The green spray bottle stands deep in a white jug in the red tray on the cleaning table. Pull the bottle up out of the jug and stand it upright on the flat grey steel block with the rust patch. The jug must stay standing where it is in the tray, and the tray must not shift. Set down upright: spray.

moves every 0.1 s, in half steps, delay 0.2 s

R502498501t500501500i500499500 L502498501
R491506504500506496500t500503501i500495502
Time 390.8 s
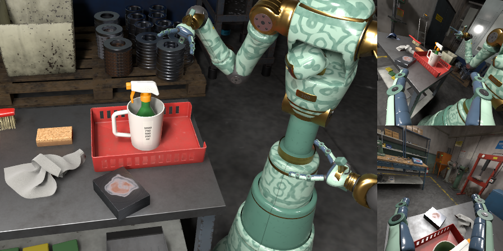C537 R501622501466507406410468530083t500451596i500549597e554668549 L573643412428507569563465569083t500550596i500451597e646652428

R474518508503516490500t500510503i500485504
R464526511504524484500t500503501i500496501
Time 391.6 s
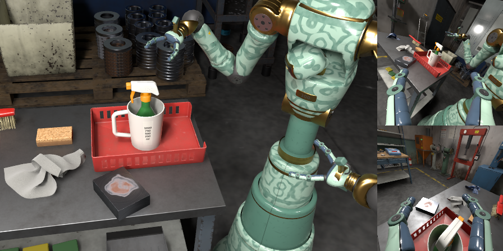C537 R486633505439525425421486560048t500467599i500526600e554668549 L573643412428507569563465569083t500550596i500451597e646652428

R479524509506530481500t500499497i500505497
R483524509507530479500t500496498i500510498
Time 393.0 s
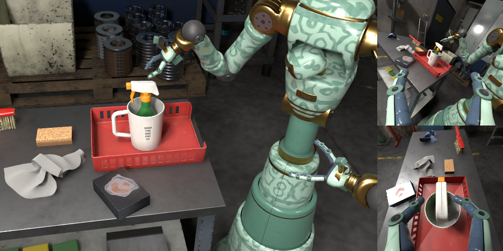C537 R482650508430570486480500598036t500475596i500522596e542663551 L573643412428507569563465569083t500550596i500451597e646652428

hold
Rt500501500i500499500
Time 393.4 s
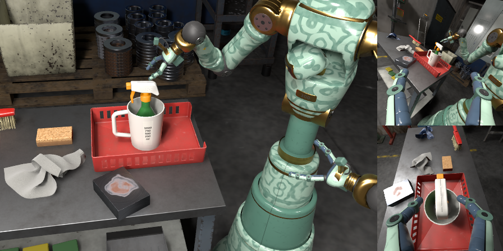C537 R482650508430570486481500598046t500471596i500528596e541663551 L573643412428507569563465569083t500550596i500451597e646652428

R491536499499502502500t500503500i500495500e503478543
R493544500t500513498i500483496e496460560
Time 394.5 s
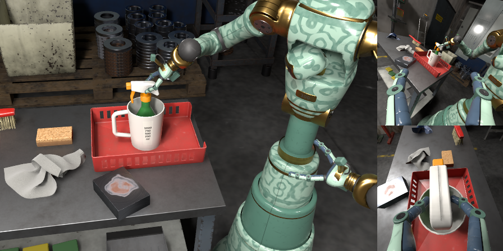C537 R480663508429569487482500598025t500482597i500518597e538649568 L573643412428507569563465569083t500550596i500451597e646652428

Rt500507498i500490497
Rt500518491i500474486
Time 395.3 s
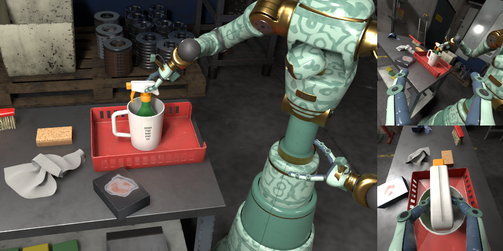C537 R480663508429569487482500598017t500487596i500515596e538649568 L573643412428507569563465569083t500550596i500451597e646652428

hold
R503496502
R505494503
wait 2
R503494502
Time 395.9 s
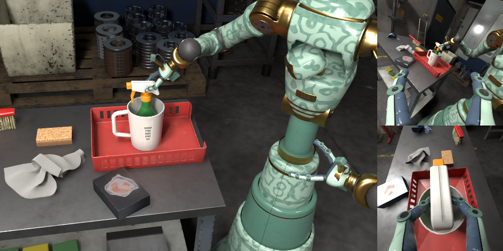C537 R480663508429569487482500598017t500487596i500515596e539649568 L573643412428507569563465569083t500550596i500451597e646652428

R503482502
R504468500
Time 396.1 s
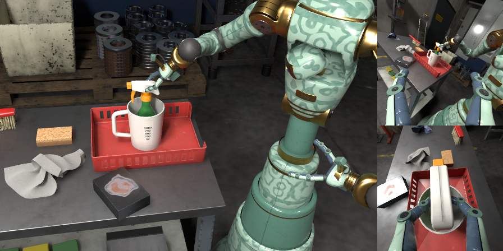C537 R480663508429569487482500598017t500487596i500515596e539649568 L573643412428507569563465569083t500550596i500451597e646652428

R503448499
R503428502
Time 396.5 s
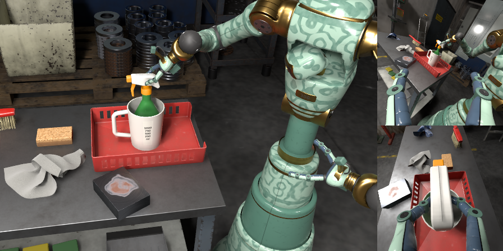C537 R480653508429569487482500598017t500487596i500515596e534646568 L573643412428507569563465569083t500550596i500451597e646652428

R503398502e441442494
R504402500e441420503
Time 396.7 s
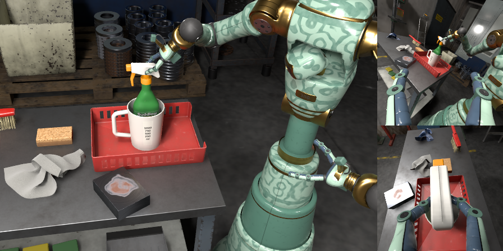C537 R480643508429569487482500598017t500487596i500515596e529643566 L573643412428507569563465569083t500550596i500451597e646652428

R502416492e446426494
R499430478e448438482
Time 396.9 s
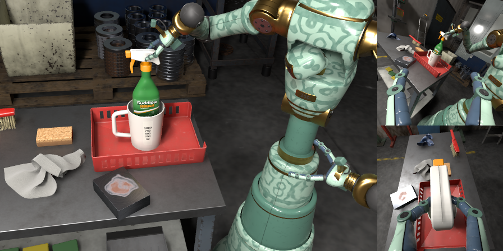C537 R480630508429569487481500598017t500487596i500515596e523635567 L573643412428507569563465569083t500550596i500451597e646652428

R492444454500496500500e446428474
R489456431500492500500e446410465
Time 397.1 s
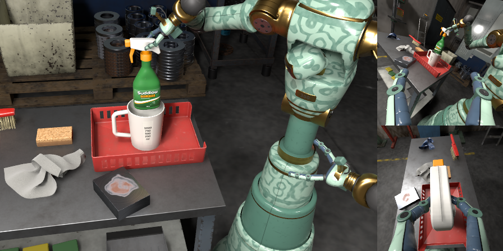C537 R480625506429569487482500598017t500487596i500515596e517628565 L573643412428507569563465569083t500550596i500451597e646652428

R487472414500490500500
R487484405500488500500
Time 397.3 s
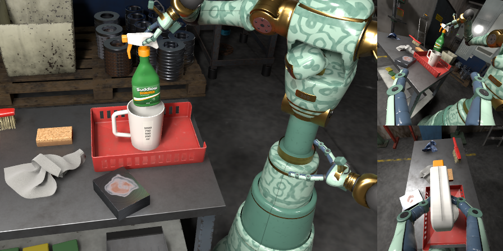C537 R478620496430570484478500597017t500487596i500515596e511619561 L573643412428507569563465569083t500550596i500451597e646652428

R484498403500484500500
R481510404499484502500
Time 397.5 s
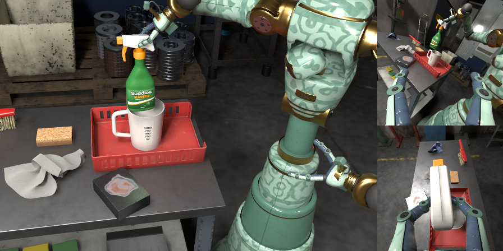C537 R476619488431570482474500597017t500487596i500515596e507606556 L573643412428507569563465569083t500550596i500451597e646652428

R481524404499484502500
R482534407500482500500e486440416
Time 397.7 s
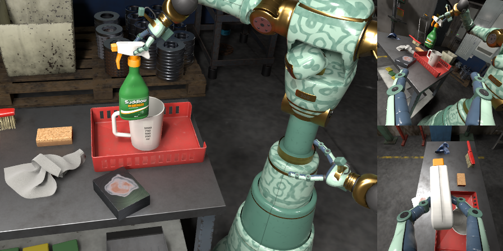C537 R473621475432569477468499595017t500487596i500515596e505595550 L573643412428507569563465569083t500550596i500451597e646652428

R485544413500482500500
R488554420500484500500
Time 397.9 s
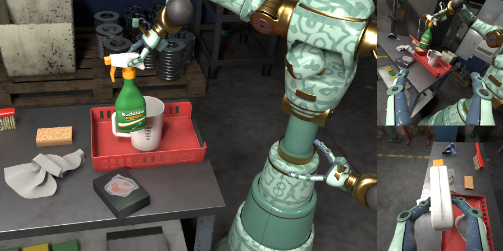C537 R471626464434570473461499592017t500487596i500515596e503588541 L573643412428507569563465569083t500550596i500451597e646652428

R491564431499484502500
R493572440499486502500
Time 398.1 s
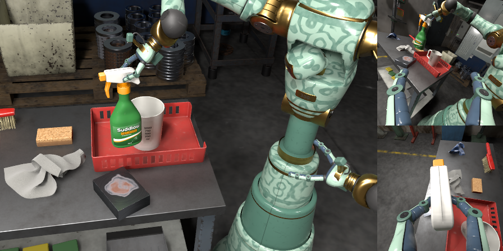C537 R469632456435570469456499590017t500487596i500515596e502585532 L573643412428507569563465569083t500550596i500451597e646652428

R494572458500490500500e499504430
R494564474500494500500e501506443
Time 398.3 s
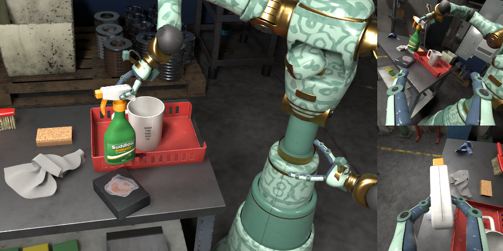C537 R468639451436569467453499588017t500487596i500515596e501586524 L573643412428507569563465569083t500550596i500451597e646652428

R500548488e500510463
R504534498500498500500e501510475
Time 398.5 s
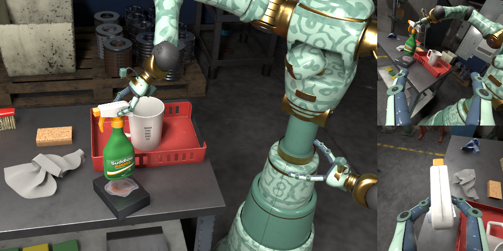C537 R467646447437570465451499587017t500487596i500515596e501586518 L573643412428507569563465569083t500550596i500451597e646652428

R503514502e501504482
Re501500491
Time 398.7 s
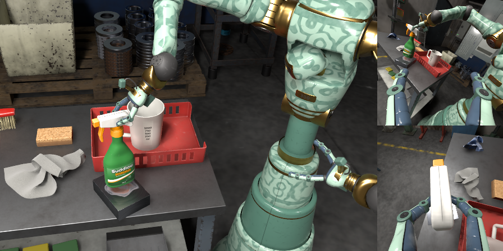C537 R467651446438570465450499587017t500487596i500515596e501588516 L573643412428507569563465569083t500550596i500451597e646652428

R503496502
hold
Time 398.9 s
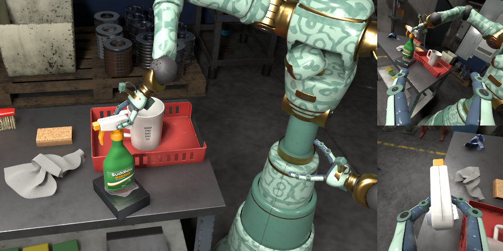C537 R467651446438570465450499587017t500487596i500515596e501587515 L573643412428507569563465569083t500550596i500451597e646652428

R503496502
R503502502t500527483i500462468
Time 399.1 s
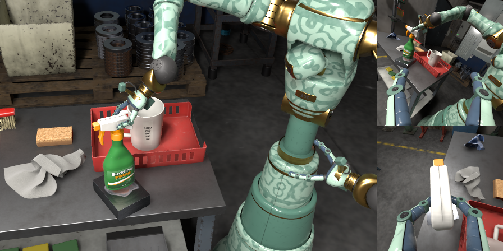C537 R467651446438570465450499587017t500487596i500515596e501588515 L573643412428507569563465569083t500550596i500451597e646652428

R503510502
R503510502
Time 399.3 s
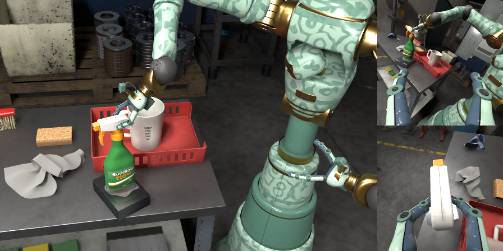C537 R467652446438570465450499587017t500487596i500515596e501588515 L573643412428507569563465569083t500550596i500451597e646652428

R503508502
R503504502
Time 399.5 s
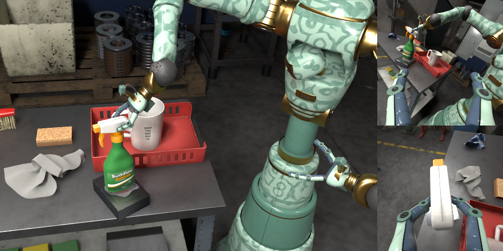C537 R467654446438570465450499587017t500487596i500515596e501589514 L573643412428507569563465569083t500550596i500451597e646652428

R503502502
hold
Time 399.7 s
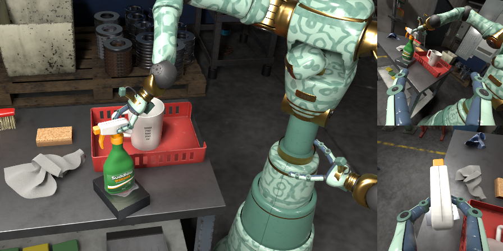C537 R467655446438570465450499587017t500487596i500515596e501589514 L573643412428507569563465569083t500550596i500451597e646652428

hold
R503500502t500522488i500467478
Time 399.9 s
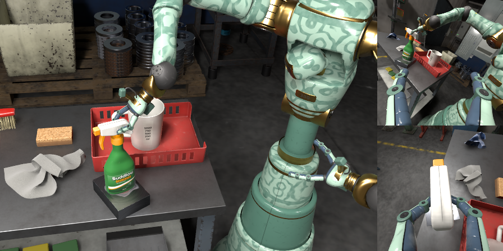C537 R467655446438570465450499587017t500487596i500515596e501589514 L573643412428507569563465569083t500550596i500451597e646652428

Rt500508497i500487495
Rt500499500i500501500
Rt500497500i500503500
Rt500495500i500504500
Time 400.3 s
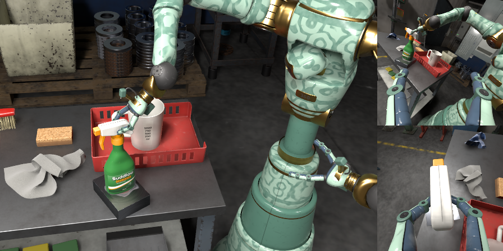C537 R467655446437570465450499587020t500486596i500516597e501590514 L573643412428507569563465569083t500550596i500451597e646652428

Rt500492500i500507500
Ri500505500
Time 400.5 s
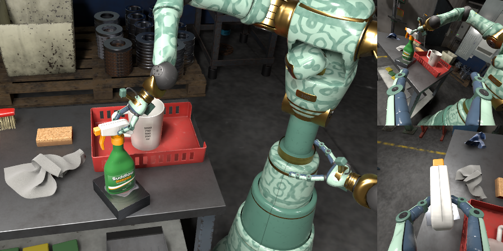C537 R467655446438570465450499587024t500483596i500518597e501590514 L573643412428507569563465569083t500550596i500451597e646652428

Ri500503500
R502496504t500494500i500505500
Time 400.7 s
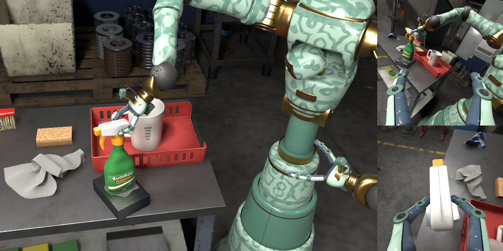C537 R467655446438570465450499587031t500479596i500521597e501590514 L573643412428507569563465569083t500550596i500451597e646652428

R508484507t500493500i500507500
R517468510i500506500
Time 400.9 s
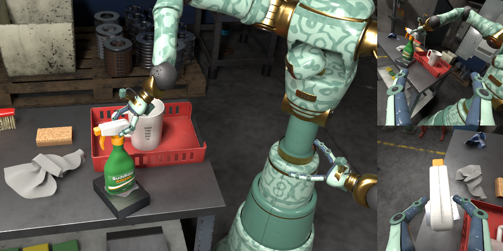C537 R467655446438570465450499587036t500476596i500523597e501590514 L573643412428507569563465569083t500550596i500451597e646652428

R530450517t500490500i500510500
R539438525t500495500i500505500
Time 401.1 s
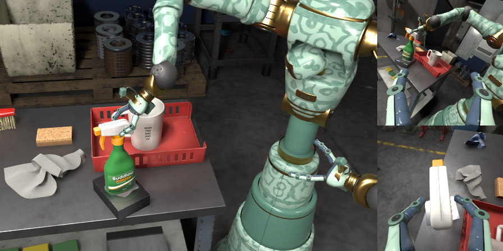C537 R468653447438570465450499587044t500472596i500527597e501588516 L573643412428507569563465569083t500550596i500451597e646652428

R544434528t500488500i500513500
R545438526t500496500i500505500
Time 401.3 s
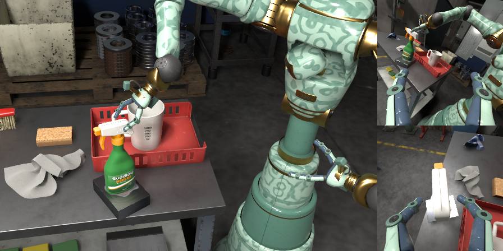C537 R472647449438570465450499587053t500467596i500532597e502584520 L573643412428507569563465569083t500550596i500451597e646652428

R540450523t500488500i500515499
R530464517i500511500
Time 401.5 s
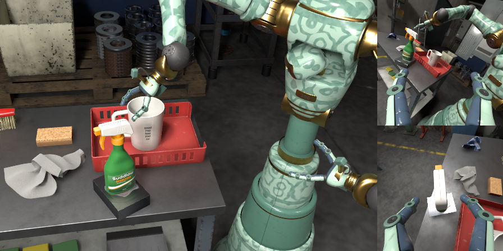C537 R478639452438570465450499587067t500461596i500539597e503581525 L573643412428507569563465569083t500550596i500451597e646652428

R517480510t500492500
R507492504t500496500
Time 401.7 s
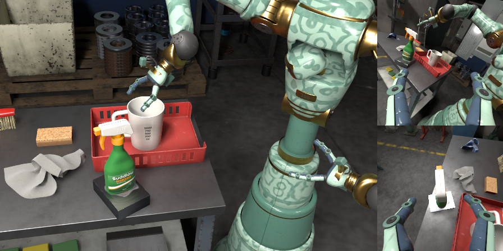C537 R480636454438570465450499587076t500457597i500544597e504580528 L573643412428507569563465569083t500550596i500451597e646652428

hold
hold
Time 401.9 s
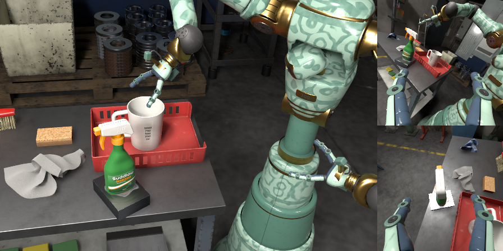C537 R482634455438570465450499587083t500452596i500550597e504579528 L573643412428507569563465569083t500550596i500451597e646652428

hold
hold
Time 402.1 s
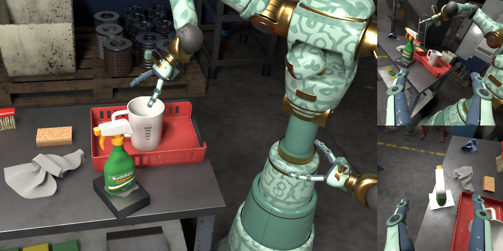C537 R481634454438570465450499587083t500451596i500550597e504579528 L573643412428507569563465569083t500550596i500451597e646652428

hold
hold
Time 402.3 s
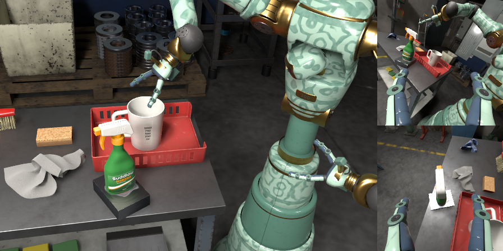C537 R481634455438570465450499587083t500450596i500550597e504579528 L573643412428507569563465569083t500550596i500451597e646652428

hold
hold
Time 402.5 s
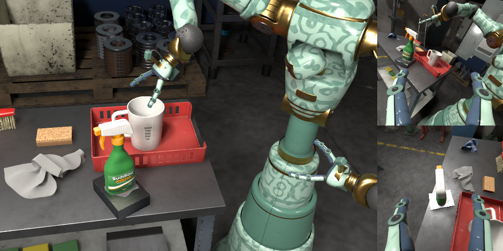C537 R481634455438570465450499587083t500451596i500550597e504579528 L573643412428507569563465569083t500550596i500451597e646652428

hold
hold
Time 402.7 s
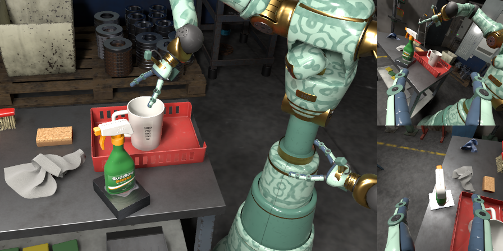C537 R481634455438570465450499587083t500451596i500550597e504579528 L573643412428507569563465569083t500550596i500451597e646652428

done
